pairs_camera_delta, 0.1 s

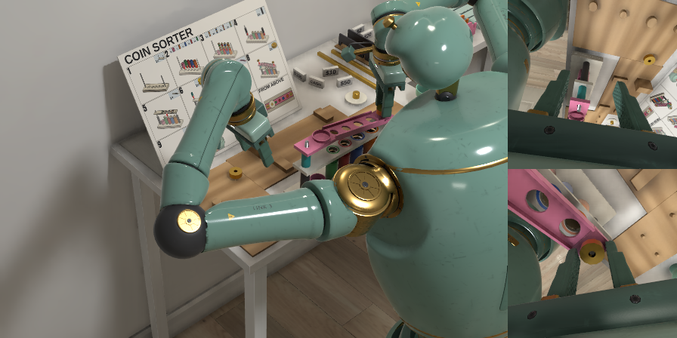R 284 -138 1852, 2 78 63, -18 -62 77, 33. L 5 -33 1639, 26 58 77, -65 -49 58, 55. Base. Camera 1241, 0 -76 -64

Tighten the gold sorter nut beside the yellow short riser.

R: position x=+0 y=+1 z=+0 rotation rx=+0.1 ry=+0.0 rz=+0.1 grip=-1 | base forward=+0 left=+0 turn_left=+0.0
